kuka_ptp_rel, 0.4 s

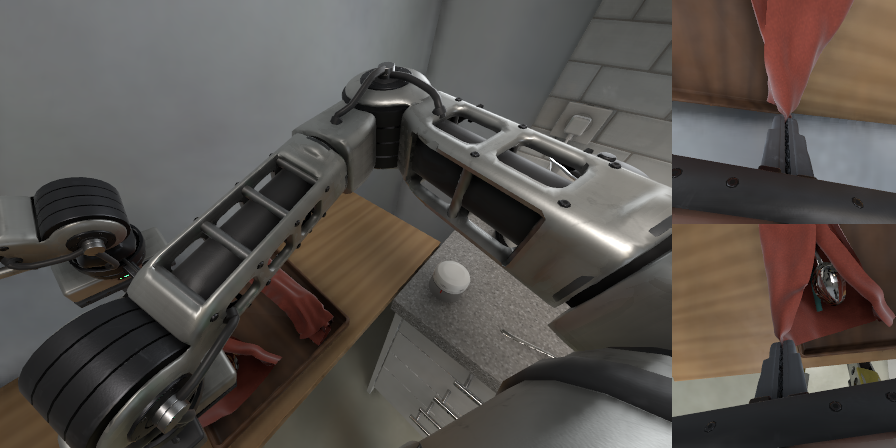R joints 93 -4 -99 120 -105 72 -75, 220 117 90, 10 25 -96, 39 -90 -19, 2. L joints 88 42 -97 116 -114 94 -82, 432 187 84, 26 26 -93, -40 91 14, 2. Torso joints 483. Base. Head -22 45. Camera 116 -31 449, 66 -27 -71, -38 -93 0

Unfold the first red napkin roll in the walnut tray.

R: PTP_REL {A1 -0.56, A2 -0.63, A3 -0.21, A4 -0.52, A5 -0.72, A6 -0.61, A7 0.31}
R: GRIP(0.0)
L: PTP_REL {A1 0.00, A2 0.79, A3 -0.52, A4 0.53, A5 -0.03, A6 0.66, A7 -0.55}
L: GRIP(2.4)
